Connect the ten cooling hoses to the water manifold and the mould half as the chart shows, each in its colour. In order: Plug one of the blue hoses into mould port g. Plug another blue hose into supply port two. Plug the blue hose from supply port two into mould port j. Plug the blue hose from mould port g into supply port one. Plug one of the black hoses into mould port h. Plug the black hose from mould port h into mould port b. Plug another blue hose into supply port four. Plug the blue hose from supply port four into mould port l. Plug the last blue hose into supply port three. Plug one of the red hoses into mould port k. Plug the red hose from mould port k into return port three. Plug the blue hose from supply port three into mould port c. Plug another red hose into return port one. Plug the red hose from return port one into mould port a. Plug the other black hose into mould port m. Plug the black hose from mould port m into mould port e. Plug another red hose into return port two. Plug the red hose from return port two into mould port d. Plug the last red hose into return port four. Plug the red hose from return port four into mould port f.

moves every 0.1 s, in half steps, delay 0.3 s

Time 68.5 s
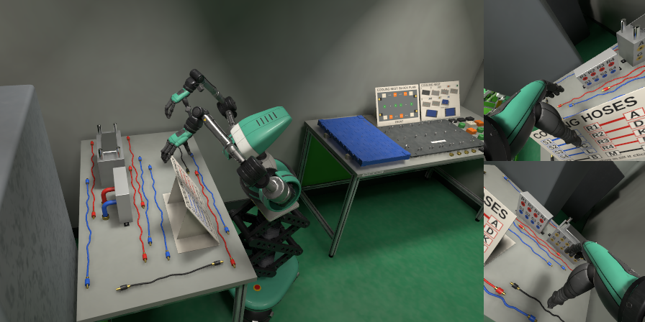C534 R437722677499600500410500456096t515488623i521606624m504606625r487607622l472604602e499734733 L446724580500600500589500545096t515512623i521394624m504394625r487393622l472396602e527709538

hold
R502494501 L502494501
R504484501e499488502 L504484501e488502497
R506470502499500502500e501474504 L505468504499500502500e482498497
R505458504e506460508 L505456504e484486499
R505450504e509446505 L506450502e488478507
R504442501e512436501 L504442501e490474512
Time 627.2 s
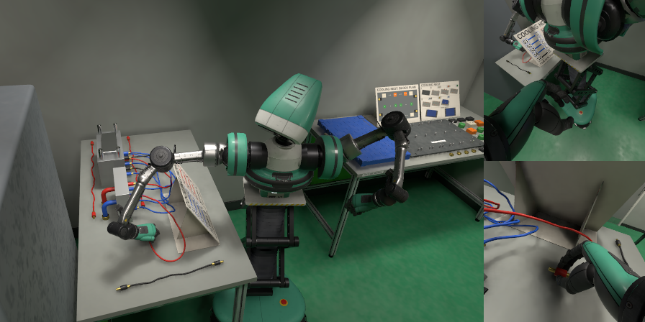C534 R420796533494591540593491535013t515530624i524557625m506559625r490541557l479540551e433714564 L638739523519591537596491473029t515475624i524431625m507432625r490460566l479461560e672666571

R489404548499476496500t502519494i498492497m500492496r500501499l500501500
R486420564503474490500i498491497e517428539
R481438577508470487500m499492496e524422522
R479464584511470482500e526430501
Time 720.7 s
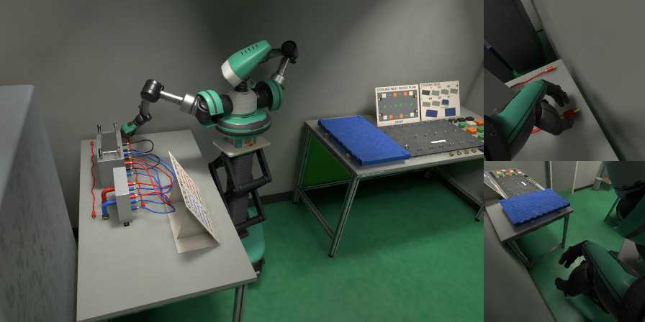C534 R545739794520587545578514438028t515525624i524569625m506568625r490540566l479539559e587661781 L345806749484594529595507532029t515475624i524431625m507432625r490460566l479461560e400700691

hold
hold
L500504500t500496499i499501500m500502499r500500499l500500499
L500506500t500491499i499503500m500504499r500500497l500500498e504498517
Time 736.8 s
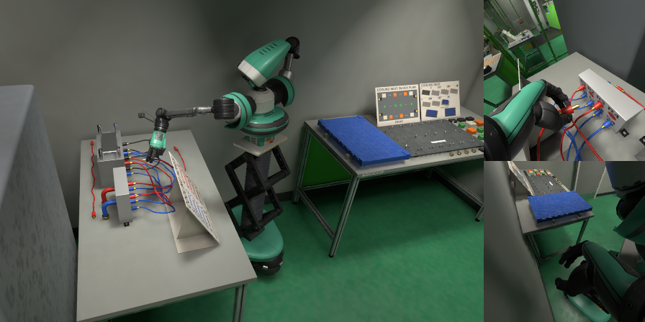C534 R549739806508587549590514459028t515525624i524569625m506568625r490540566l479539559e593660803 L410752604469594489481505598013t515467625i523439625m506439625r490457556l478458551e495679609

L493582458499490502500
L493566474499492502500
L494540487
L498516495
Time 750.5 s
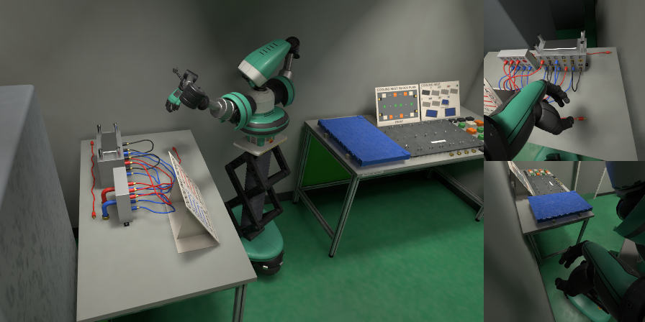C534 R549739806508587549590514459028t515525624i524569625m506568625r490540566l479539559e593661803 L423738718492591540568476569028t515474624i524431625m506431625r490460566l479460559e456677633

L498618499501512498500
L498616499501512498500
L498616499501512498500
L498616499500514500500
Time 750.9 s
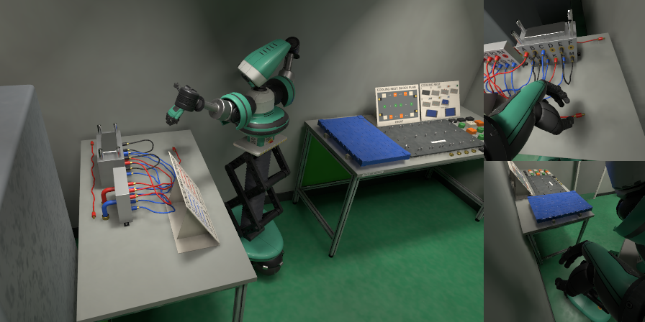C534 R549739805508587549590514459028t515525624i524569625m506568625r490540566l479539559e593661803 L423764719499591541576474560028t515474624i524431625m506431625r490460566l479460559e450683636

L499604497500512500500
L499582497501508498500
L499552497501504498500
L501524498500502500500
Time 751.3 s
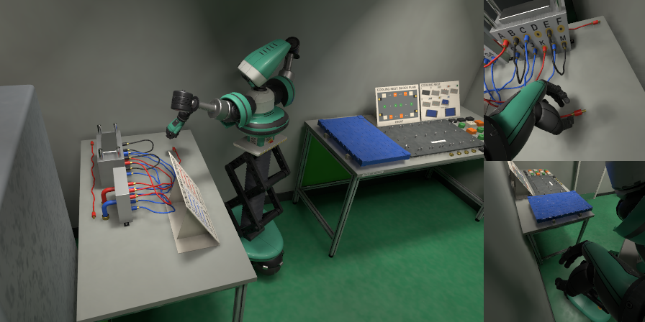C534 R549739806508587549590514459028t515525624i524569625m506568625r490540566l479539559e593661803 L423785719503591541581473553028t515474624i524431625m506431625r490460566l479460559e443689643

L501506498
hold
hold
hold
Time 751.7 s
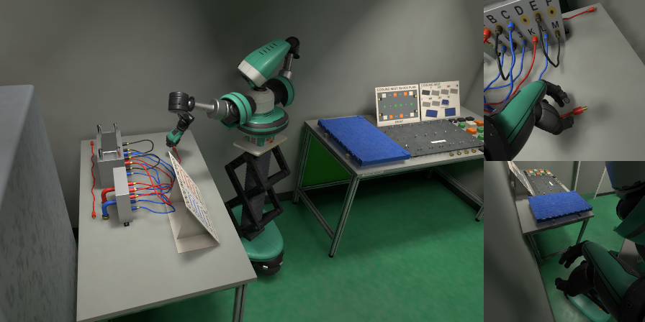C534 R549739806508587549590514459028t515525624i524569625m506568625r490540566l479539559e593661803 L423794719505591541582473550028t515474624i524431625m506431625r490460566l479460559e441691645

L498506506494502509500
L496514511489504517500
L497520518486506525500
L498524523482506529500
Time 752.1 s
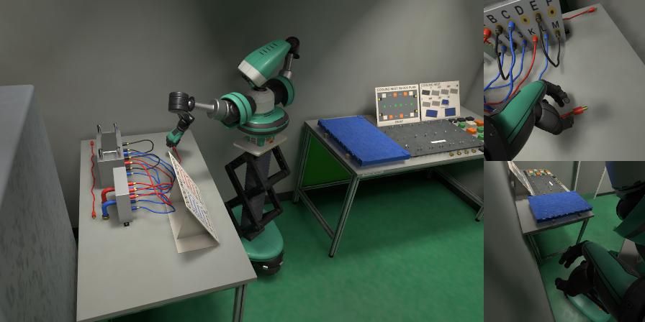C534 R549739805508587549590514459028t515525624i524569625m506568625r490540566l479539559e593661803 L423795719503592540583475550028t515474624i524431625m506431625r490460566l479460559e440691647

L498532523481506531500
L498538521485506528500
L499540513493504519500
L500538506497502507500
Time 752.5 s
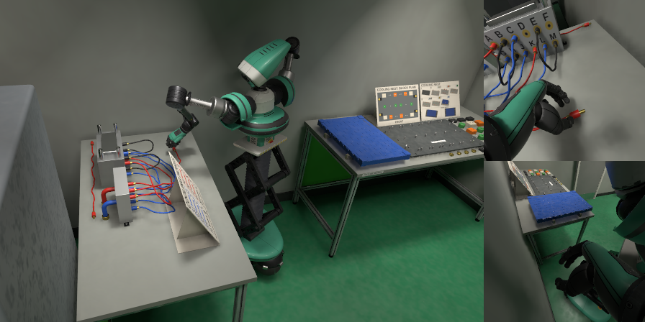C534 R549739806508587549590514459028t515525624i524569625m506568625r490540566l479539559e593661803 L422800722486595529588498548028t515474624i524431625m506431625r490460566l479460559e435692666

L500530500
L501520498
L501510498
L501506498500500500500
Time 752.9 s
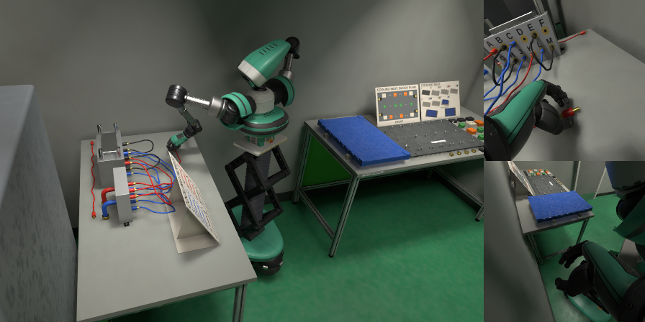C534 R549739806508587549590514459028t515525624i524569625m506568625r490540566l479539559e593661803 L421808724479594526588507546028t515474624i524431625m506431625r490460566l479460559e433698677

Lt499501500
hold
Lt499499500i500503500m500503500
L500504500t499497500i500505500m500505500
L500502500
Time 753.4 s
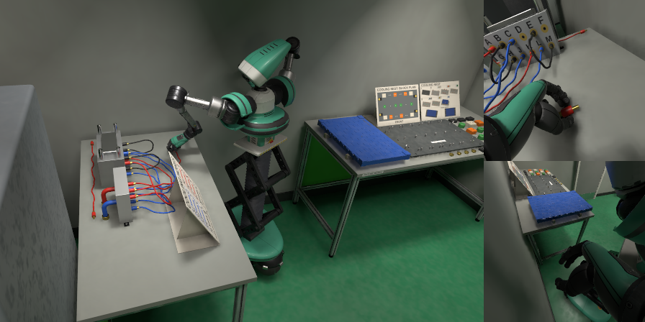C534 R549739806508587549590514459028t515525624i524569625m506568625r490540566l479539559e593661803 L421808724479594526588507546028t516474624i524431625m506431625r490460566l479460559e433699677

Lt499496500i500505500m500505500
Lt500496500i500505500m500504500
Li500505500m500504500
Lt500496500i500505500m500504500
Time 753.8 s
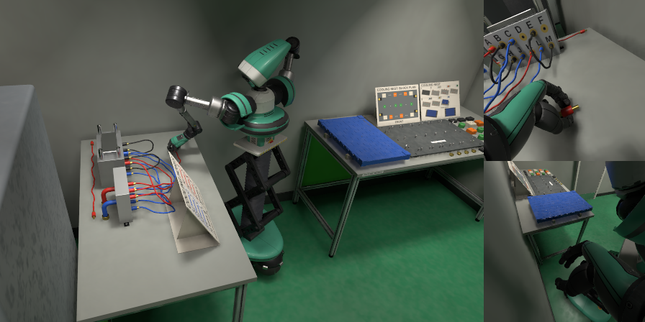C534 R549739806508587549590514459028t515525624i524569625m506568625r490540566l479539559e593661803 L421808724479594526588507546021t515471624i524437625m507436625r490460566l479460559e433699678

Lt500501500i499500500m500505500
Lt500497499i499503499m499501500
L500500500t501490497i499506498m499503498r500500498l500500499
L501484498t501482495i499509497m499506497r500500497l500500497
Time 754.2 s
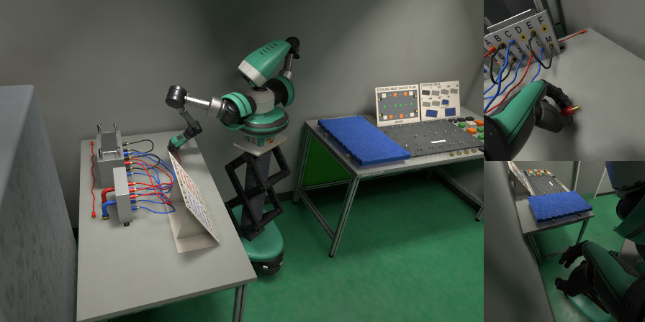C534 R549739806508587549590514459028t515525624i524569625m506568625r490540566l479539559e593661803 L421808724479594526588507546016t515470625i524440626m507439625r490460566l479460559e433699678

L499464497t502481494i498510497m500507497
L494434493500496500500t501487496i498507497m500505498r500500497l501500497
L491412486500490500500t501488497i499507498r500500497
L483398478500486500500t501487496l501499498
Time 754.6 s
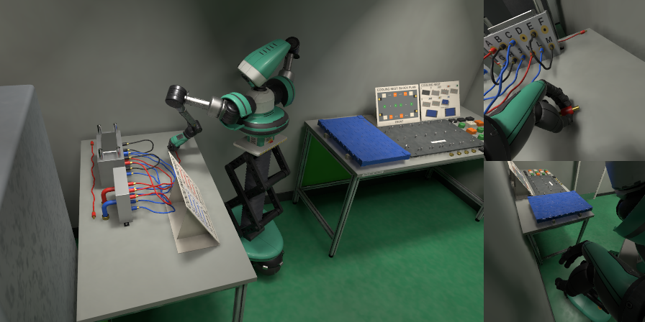C534 R549739806509587549590514459028t515525624i524569625m506568625r490540566l479539559e593661803 L421805724479594526588507546014t515468624i524441626m506439625r490460563l479460557e433696676

L477394472500482500500t502485495i499508497m499506497r500500497l500500498e530452419
L470392467497476497500t502483495i498509497m499507497l500500498e533460421
L468400466493472495500r500499497l500500498e531466437
L474428473492476493500t502483494l500499498
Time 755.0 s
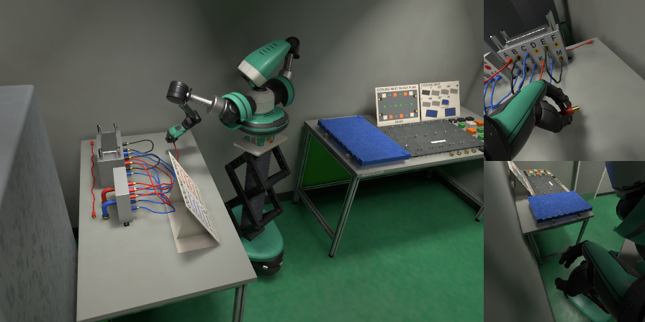C534 R549739806508587549590514459028t515525624i524569625m506568625r490540566l479539559e593660803 L418785720477594524584507554014t515468624i524441626m506439625r490460560l479460554e438685662

L480458479492480493500r500499498
L481474484490480492500
L481478484490482492500t501489497i499507497m500505498r500499499l500499499
L482486486491482490500
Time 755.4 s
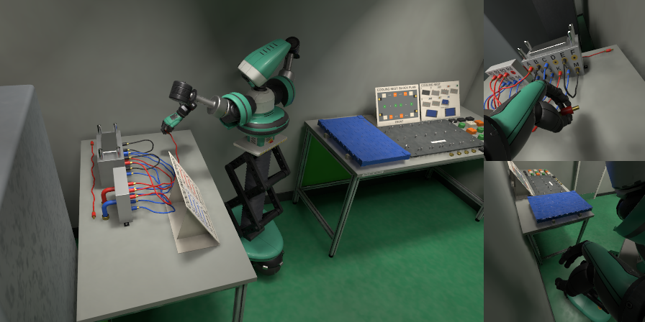C534 R549739805508587549590514459028t515525624i524569625m506568625r490540566l479539559e593660803 L412770714477596516574506567013t515468624i524441626m506439625r490459557l478459552e443680652

L486494486491482490500r499499499
L485498488492484488500r499499499
L485498488492484488500
L484498487491484490500
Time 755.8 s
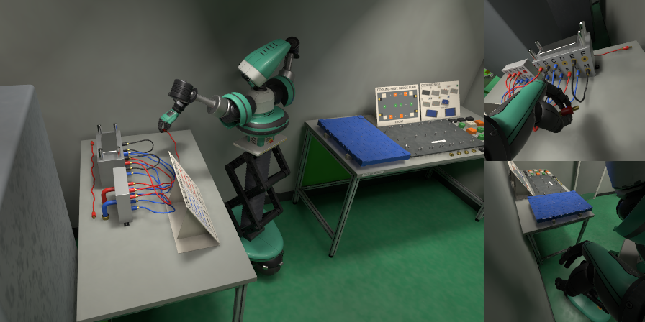C534 R549739806508587549590514459028t515525624i524569625m506568625r490540566l479539559e593660803 L408767710483598506564506577014t515469624i524441625m506439625r490458556l478458551e443679654

L486500486491482490500
L486500486494482489500
L484498485495482490500
L477498476495474490500
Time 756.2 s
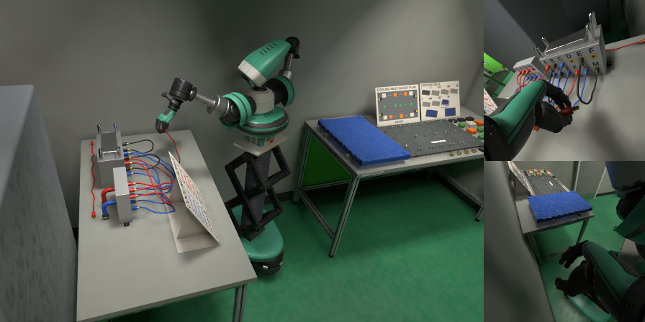C534 R549739806508587549590514459028t515525624i524569625m506568625r490540566l479539559e593660803 L406767707490600499554506584014t515469624i524441625m506439625r490458556l478458551e442679657

L469500469497466492500
L469500464500462500500
L471500465502462507500
L475500466504466517500
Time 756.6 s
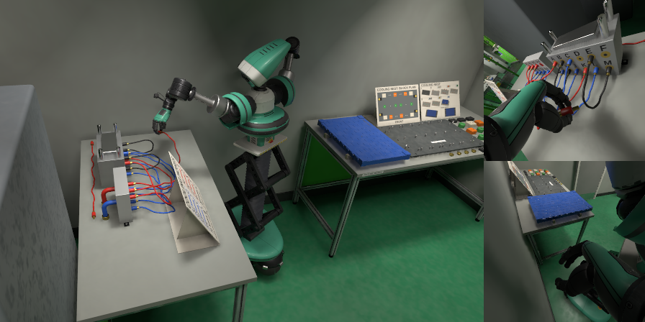C534 R549739806508587549590514459028t515525624i524569625m506568625r490540566l479539559e593660803 L401767703497600495540506592014t515469624i524441625m506439625r490458556l478458551e441681659

L478500470504470523500
L479500472503472525500
L479500472501472524500t502487496i498506498r500499500
L475504471501470524500e496512494
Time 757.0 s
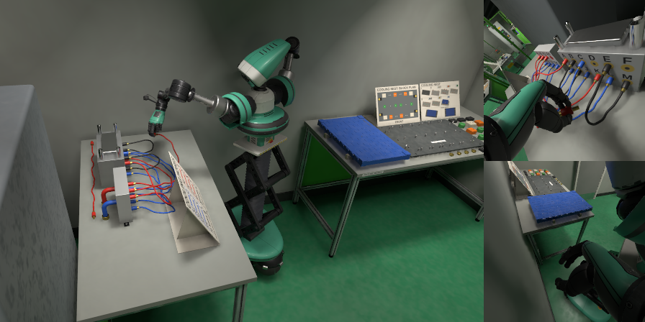C534 R549739806508587549590514459028t515525624i524569625m506568625r490540566l479539559e593660803 L395767696488599496516506599014t515469624i524441625m506439625r490458556l478458551e440682658

L470510467500468522500
L465522458498466516500
L458532453497464512500
L461534457500468506500
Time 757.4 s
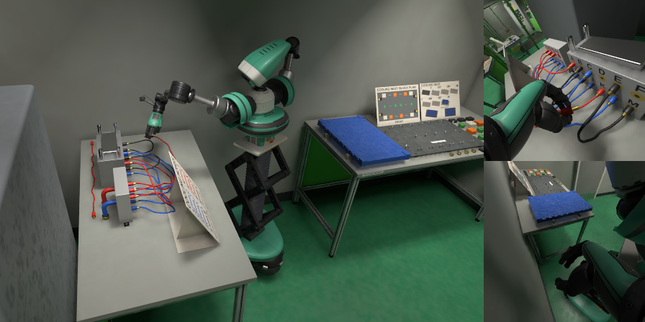C534 R549739806508587549590514459028t515525624i524569625m506568625r490540566l479539559e593660803 L389768690473596493493505600014t515469624i523441625m506439625r490457556l478458551e440684657

L469526469501478503500t502486496i499508498m500506498
L483514483500488500500t502484495i499509497m500507497
L494504493t502488497i499507498m500505498
hold
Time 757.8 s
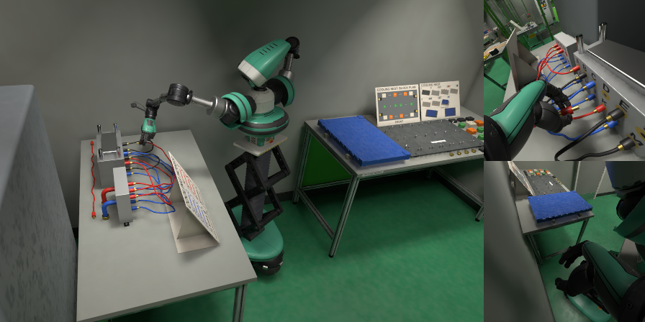C534 R549739806508587549590514459028t515525624i524569625m506568625r490540566l479539559e593660803 L381775682470594486472505596014t515468624i523441625m506439625r490457556l478458551e437689659

hold
hold
L486504497499498502500
L471508491499494504500
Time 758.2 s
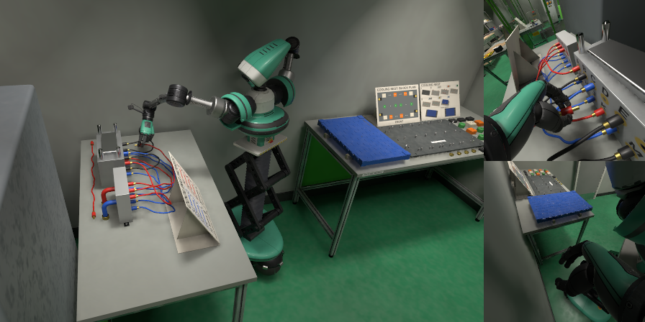C534 R549739806508587549590514459028t515525624i524569625m506568625r490540566l479539559e593660803 L381775681470594485470505595014t515469624i524441625m506439625r490457556l478458551e437689660

L458514488498492506500
L449516487500490506500
L451514487500492506500t502487496m500506498
L459508488499494504500t502485495i499508497m500506497
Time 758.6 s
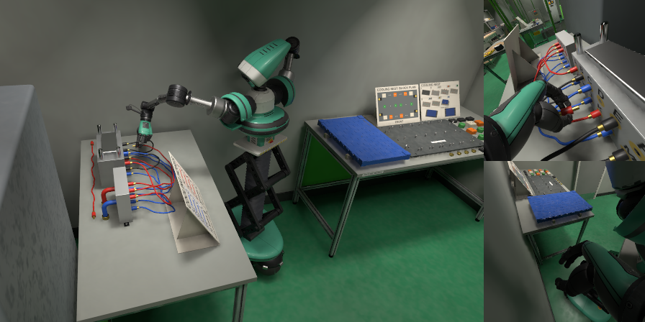C534 R549739806508587549590514459028t515525624i524569625m506568625r490540566l479539559e593660803 L375777679469594483466505594014t515469624i524441625m506439625r490457556l478458551e436691663

L471502491t502483494i498509497m500507497
L480500492t502488497i499507498m500505498
L485500494
L491498496
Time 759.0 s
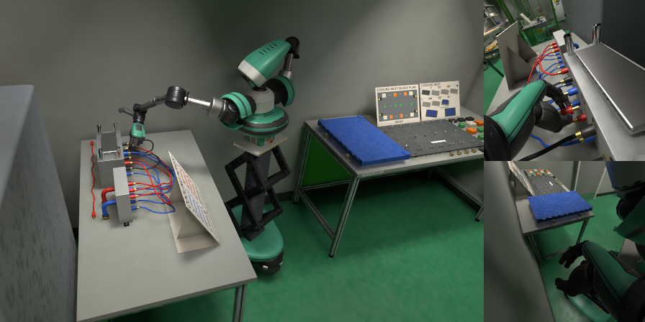C534 R549739806508587549590514459028t515525624i524569625m506568625r490540566l479539559e593660803 L366779677467593481462505592014t515468624i524441625m507439625r490457556l478458551e434696669

L496498499t501488496
L498498499
hold
hold
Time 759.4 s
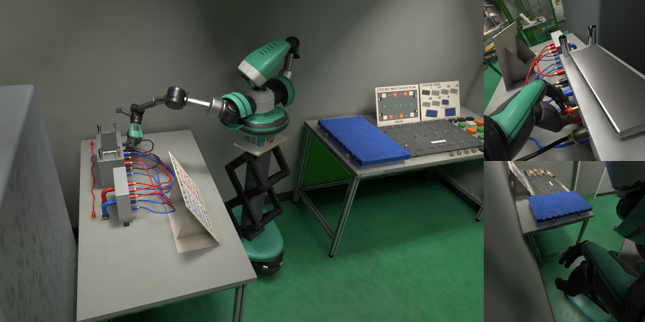C534 R549739806508587549590514459028t515525624i524569625m506568625r490540566l479539559e593660803 L365779676467593481462505592014t515469624i524441626m507439625r490457556l478458551e433697670

L494500498500494500500t502485495i498508497m499506497
L488500497500490500500t503483495i498509497m499507497
L486500497500492500500t504482494m499508496
L486500497500494500500t505479493i498510496m499510496
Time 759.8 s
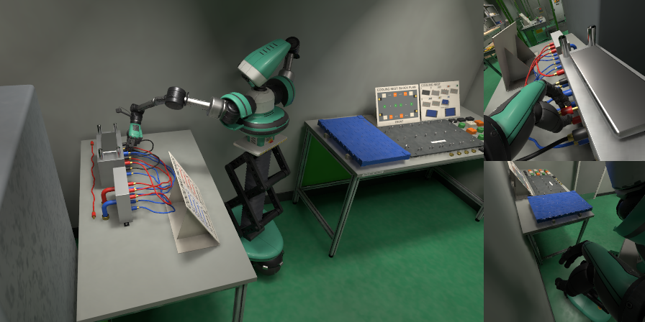C534 R549739806508587549590514459028t515525624i524569625m506568625r490540566l479539559e593660803 L364779676468593481460505591014t514468624i524441625m506439625r490457556l478458551e433697670

L489500496499498502500t506477492i498512496m500511495
L493502495499502502500t506476491i498512495
Lm500511495
hold
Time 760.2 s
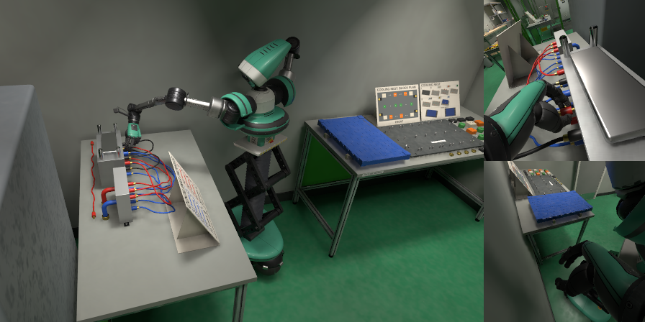C534 R549739806508587549590514459028t515525624i524569625m506568625r490540566l479539559e593660803 L362779676468593479457505590013t514468624i524441625m506439625r490457556l478458551e433700673

hold
Lt506477492i498511496
L498500499t503489497i499506498m499505498
L501500498502500501500t500501500i500501500m500501500
L504502500506496502500i500499500m500499500
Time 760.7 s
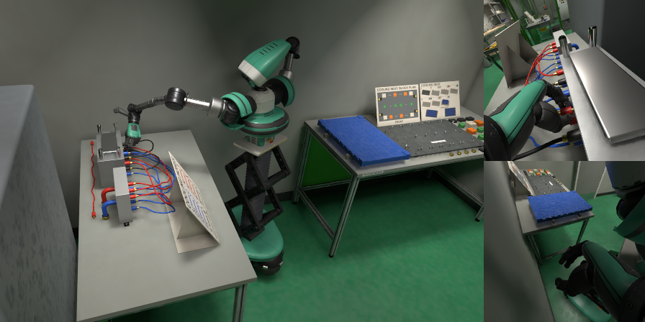C534 R549739806508587549590514459028t515525624i524569625m506568625r490540566l479539559e593660803 L362779676468592480458505590013t514468624i524442625m507439625r490457556l478458551e433699672

L508502501510490506500t500501500i500498500m500498500
L514502503515482510500t500501500i500497500m500497500
L518502503516478513500t500503500i500497500m500497500
L520502504518476514500
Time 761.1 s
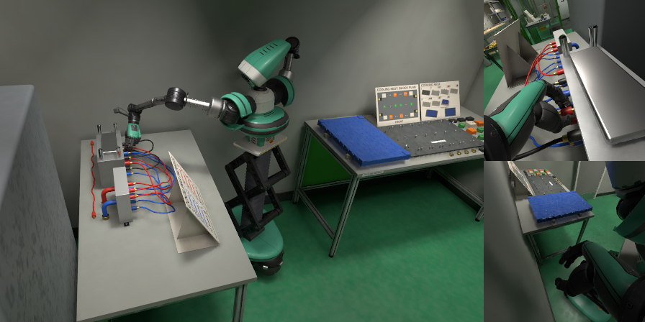C534 R549739806509587549590514459028t515525624i524569625m506568625r490540566l479539559e593660803 L363779676466592482455501589017t514470624i524440625m507437625r490457556l478458551e433698670

L520502504518476516500m500499500
L518502503518476516500t501500500i500497500r500502503l500502504e508496458
L518504503518476516500r500501503l500501503
L514504503514480514500r500502506l501502506
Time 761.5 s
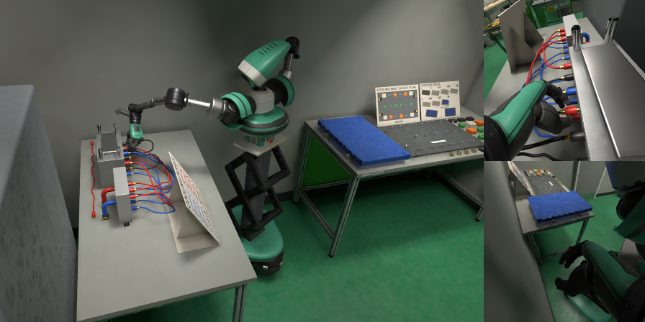C534 R549739806508587549590514459028t515525624i524569625m506568625r490540566l479539559e593660803 L366780677461591487443487581022t514473624i524437625m507434625r490457556l478458551e434696664

L511502504509486510500i500499500m500499500r500500504l501500503
L507500503504492506500r500500504l500500503
Lr500500502l500500502
Lr500500502
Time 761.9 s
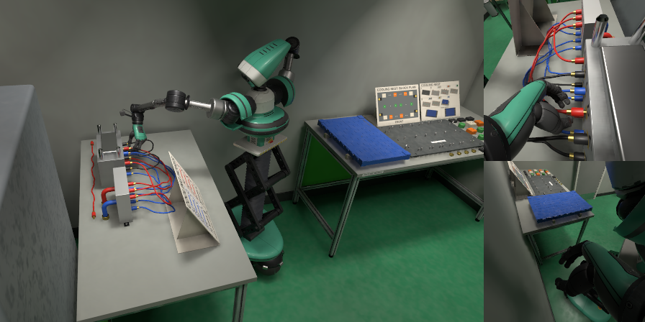C534 R549739805509587549590514459028t515525624i524569625m506568625r490540566l479539559e593660803 L369781677453588490434472569024t514473624i524434625m507434625r490459561l478460556e435696657

Lr500500502
Ll501500501
Lr500501501
L501498498r500501501
L499498497
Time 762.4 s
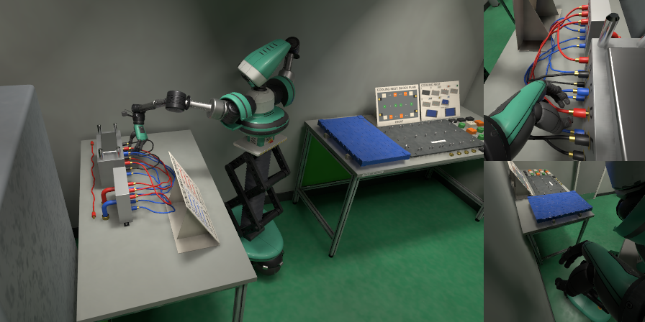C534 R549739806508587549590514459028t515525624i524569625m506568625r490540566l479539559e593660803 L370781678452587490432470567024t514473624i524434625m507434625r490459565l479460559e436695657

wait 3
Lt501495500i500505500m500505500
hold
Li500506500m500505500
Lt500501500i500506500m500505500
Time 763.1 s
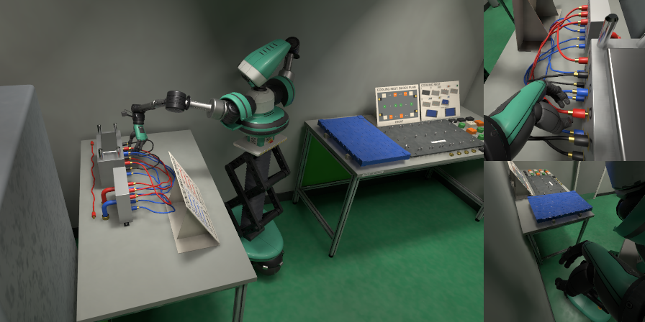C534 R549739806508587549590514459028t515525624i524569625m506568625r490540566l479539559e593660803 L370780677452587490432470567024t514472624i524434625m507434625r490460566l479460559e436695656

Li500506500m500505500
Li500506500m500505500
Li500506500m500505500
Li500506500m500506500
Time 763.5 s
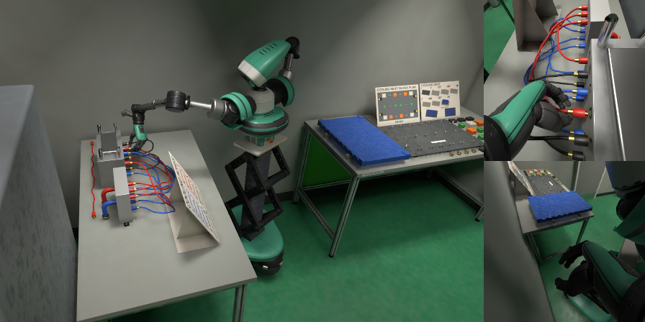C534 R549739806508587549590514459028t515525624i524569625m506568625r490540566l479539559e593660803 L370780677452587490432470567014t515470624i524442626m507440625r490460566l479460559e436695656

Li499507499m500506500
Lm500507499
Li499502499m499507499
L500500500t501494499i499502499m499503498
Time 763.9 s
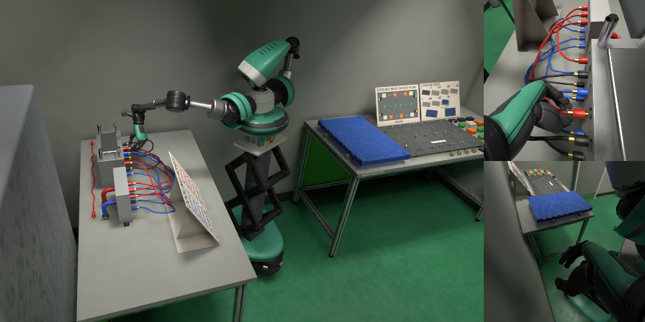C534 R549739806508587549590514459028t515525624i524569625m506568625r490540566l479539559e593660803 L370780677452587490432470567010t515471624i524449626m507445626r490460566l479460559e436695656

Lt502488497i499504498m499505497r500500498l500500499
Lt502482496i498506498m499507496r500500497l500500497
Lt502481495i498506497m499508496
Lr500500497
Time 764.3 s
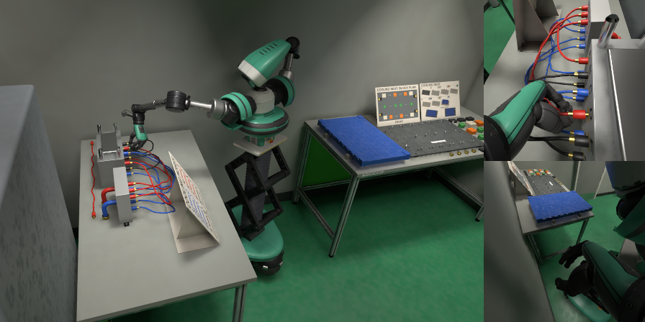C534 R549739806508587549590514459028t515525624i524569625m506568625r490540566l479539559e593660803 L370780677452587490432470567007t514472625i523453625m506449626r490460566l479460559e436695656

Li498508497r500500497l501499498
Lt502487497i499506498m500506497l501499498
L496500499t502491498i499504498m500504498r500500497l501499498
L488498493t502490498i498504498m500505498l500500498
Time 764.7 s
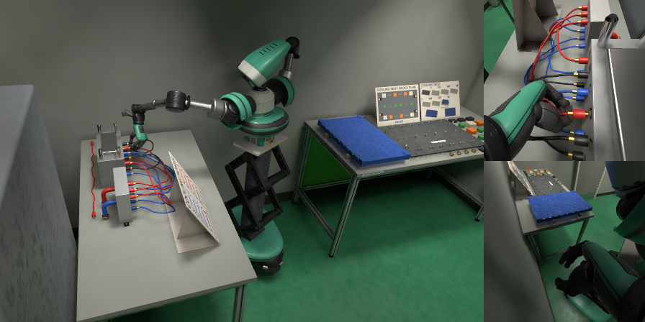C534 R549739806508587549590514459028t515525624i524569625m506568625r490540566l479539559e593660803 L370780677451587490433470568005t514470625i524452625m506449626r490460562l479460556e436695656

L481498493t502489498r500499498l500500498
L478500491t503488497i498504498m500506497r500499498
L475504492t504486497i499505498m499507497l500499498
L473504492t504489498i499504499m499506498r500499499l500499499
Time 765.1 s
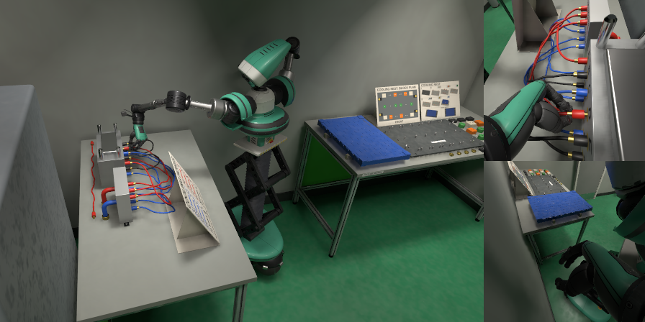C534 R550739806508587549590514459028t515525624i524569625m506568625r490540566l479539559e593660803 L369780677452587490432470568005t512470625i523453624m506449626r490460559l479459553e435696657

L474504494t504490498r500499500l500500501
L475502497m500507497r500499501
L481500499r500500502l501501502
L484496496
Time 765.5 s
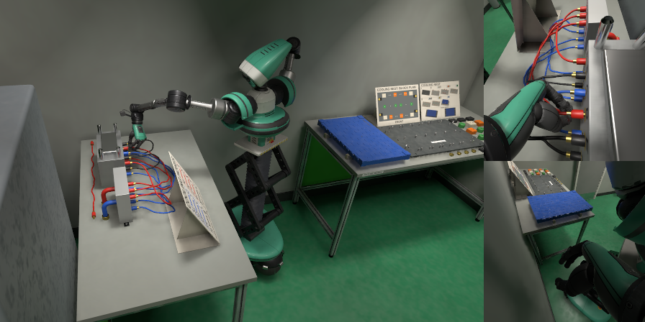C534 R550739806508587549590515459028t515525624i524569625m506568625r490540566l479539559e593660803 L368780677452587490432470567005t511469625i524452625m506448627r490458557l478459552e435696658

L486498492t504491498r500501502
L487502490
L486504492
L484504496
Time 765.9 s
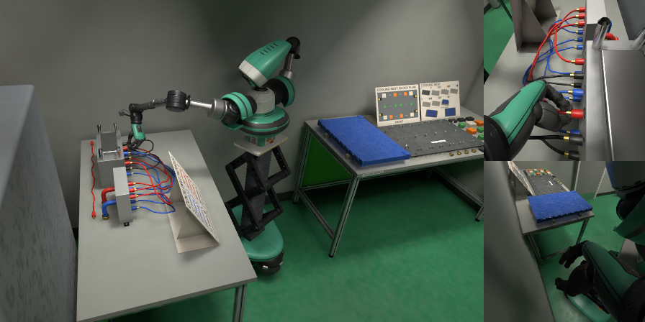C534 R550739806508587549590515459028t515525624i524569625m506568625r490540566l479539559e593661803 L367779676452587490432471568004t511468624i524451625m507447627r490459560l479460554e435696658

L484504498
hold
L484502498
hold
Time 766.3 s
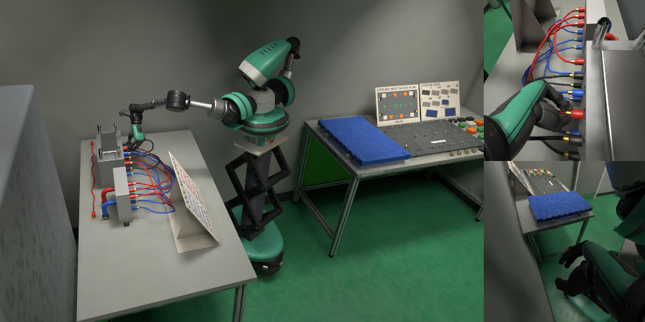C534 R550739806508587549590515459028t515525624i524569625m506568625r490540566l479539559e593660803 L367779676452587490432471568004t511468624i524451625m507447627r490459560l479460554e435696658

hold
L492502499
L500502500
L504502500
L508502501
hold
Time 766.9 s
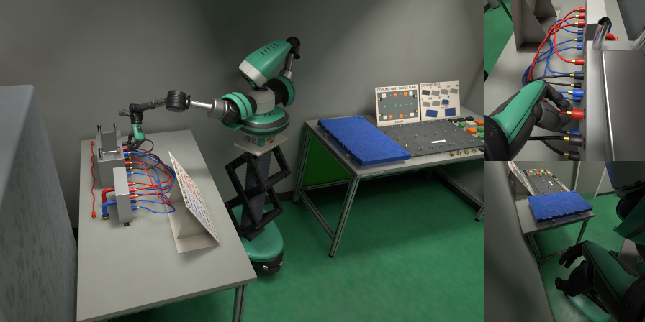C534 R549739806508587549590514459028t515525624i524569625m506568625r490540566l479539559e593660803 L368780676452587490432470568004t511468624i524451625m507447627r490459560l479460554e435696657

L506500502t504488497i498506498m499508496r499499499
Lt504487497m499509496r499499498l500500499
Lt504485496i498506497m499510495
Ll500499499
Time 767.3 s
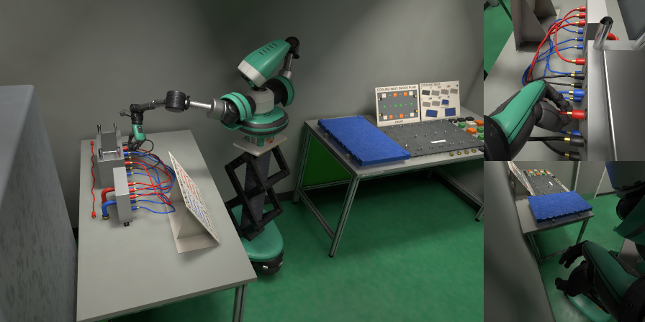C534 R549739805509587549590514459028t515525624i524569625m506568625r490540566l479539559e593660803 L368780676451587490433470567005t512469625i524452625m507448627r490459560l479460554e436695656

Lt504489497i500499500m499503497r500500501l500500501
Lt503498499i501488502m499491499r500500502
Lt503504499i500479501m499484498r500501507l501502505
Lt502506500i500481501m499485498
Lt501506500i499486499l500501504
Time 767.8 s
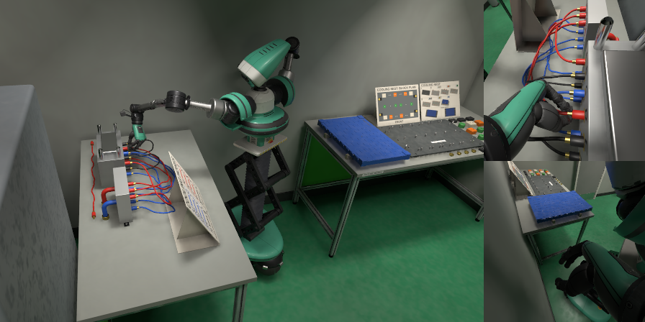C534 R549739805509587549590514459028t515525624i524569625m506568625r490540566l479539559e593660803 L368780676451587490433470567005t512470625i524453625m508447627r490458559l478459554e436695657

Lt500503500i500495499m499497500l500500502
Li500499499
L500496500
L507476503r500501500
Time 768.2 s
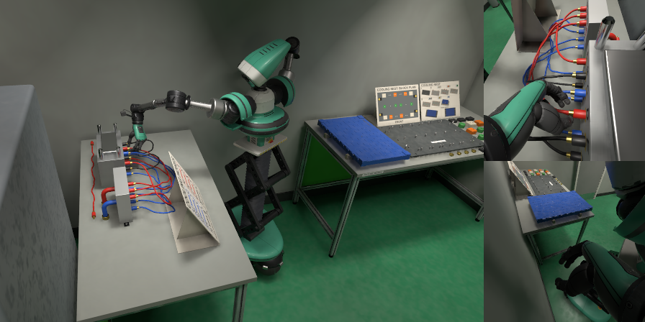C534 R549739806508587549590514459028t515525624i524569625m506568625r490540566l479539559e593660803 L369780677452587490432470567029t515475624i524432625m507431625r490459565l479461559e436695657

L516452504t500499500
L516426504
L512408503e517474472
L506400502
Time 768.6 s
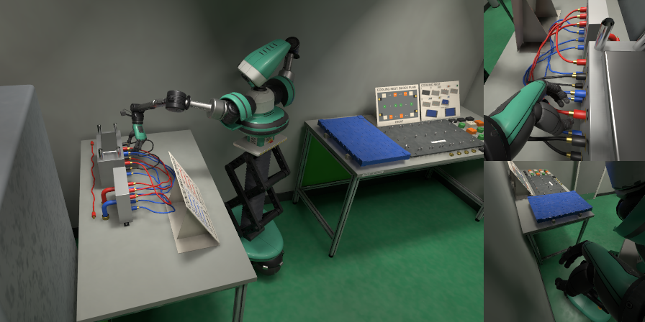C534 R549739806509587549590514459028t515525624i524569625m506568625r490540566l479539559e593661803 L369777677452587490433470567029t515475624i524432625m506432625r490460566l479461559e437693654

L502398501
L500398500
L500398500500500500500
L500400496500502500500
